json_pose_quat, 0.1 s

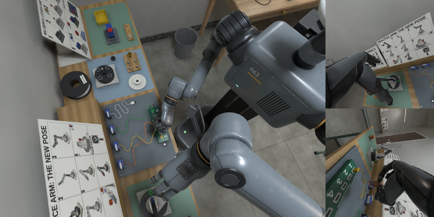R 422 -202 120, 70 -22 -68, 47 86 21, 3, tips 17 31 107, 25 57 110, 6 45 63, -14 43 56. L 522 -21 462, 0 0 -100, -100 0 0, 96, tips 17 13 122, 29 -106 123, 6 -107 125, -18 -107 121. Camera 568 -50 993, -25 -21 -94, -75 66 5
{"right": {"position": [0.422, -0.202, 0.120], "rotation": [0.398, 0.268, 0.877, -0.002], "gripper": 0.003, "thumb": [0.017, 0.031, 0.107], "index": [0.025, 0.057, 0.110], "middle": [0.006, 0.045, 0.063], "ring": [-0.014, 0.043, 0.056]}, "left": {"position": [0.522, -0.021, 0.462], "rotation": [0.000, 0.707, -0.707, 0.000], "gripper": 0.096, "thumb": [0.017, 0.013, 0.122], "index": [0.029, -0.106, 0.123], "middle": [0.006, -0.107, 0.125], "ring": [-0.018, -0.107, 0.121]}}

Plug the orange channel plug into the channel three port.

{"right": {"position": [0.408, -0.208, 0.098], "rotation": [0.470, 0.257, 0.845, -0.005], "gripper": 0.000, "thumb": [0.020, 0.047, 0.100], "index": [0.024, 0.041, 0.100], "ring": [-0.013, 0.042, 0.056]}, "left": {"position": [0.523, -0.021, 0.462]}}
